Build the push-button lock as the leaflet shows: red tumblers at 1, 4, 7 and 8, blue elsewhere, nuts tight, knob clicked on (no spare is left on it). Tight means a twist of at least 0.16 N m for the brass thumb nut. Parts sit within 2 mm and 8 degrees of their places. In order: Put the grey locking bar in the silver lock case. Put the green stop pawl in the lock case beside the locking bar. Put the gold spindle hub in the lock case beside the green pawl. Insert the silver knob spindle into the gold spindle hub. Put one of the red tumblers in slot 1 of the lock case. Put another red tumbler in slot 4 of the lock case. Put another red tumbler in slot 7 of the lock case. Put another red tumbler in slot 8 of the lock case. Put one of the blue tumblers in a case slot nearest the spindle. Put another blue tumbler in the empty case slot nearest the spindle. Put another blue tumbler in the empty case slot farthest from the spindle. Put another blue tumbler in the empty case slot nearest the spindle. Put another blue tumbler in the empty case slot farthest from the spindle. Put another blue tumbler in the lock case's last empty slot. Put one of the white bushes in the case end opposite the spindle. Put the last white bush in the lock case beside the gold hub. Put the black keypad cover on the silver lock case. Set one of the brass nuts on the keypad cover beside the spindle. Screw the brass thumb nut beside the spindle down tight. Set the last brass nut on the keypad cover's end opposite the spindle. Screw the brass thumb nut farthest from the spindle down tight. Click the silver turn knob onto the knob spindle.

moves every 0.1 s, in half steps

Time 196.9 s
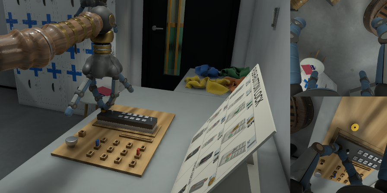C520 R468586450500600500574500433005t500487679i646500658m499511678r354500657e419530359 L435534584500600500494500400195t500610679i610500679m500390679r390500679e434474481

R496512497500600500500m500517508e489538514
R496510499500596502500m500518508e487538516
R496510499500584502500e489534516
R498510498500570500500e490528512
R496504497500542500500e495516505
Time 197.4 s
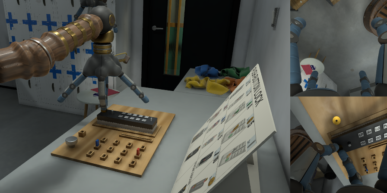C520 R468586450500600500501500400006t500487679i646500658m500513678r354500657e417538362 L435534584500600500494500400195t500610679i610500679m500390679r390500679e434474481

R496498497500512500500
R497496495500478500500m499516507
R496498497500448500500m500505502
R498498498500426500500m500489496e510472492
R498498500500410500500m500486494
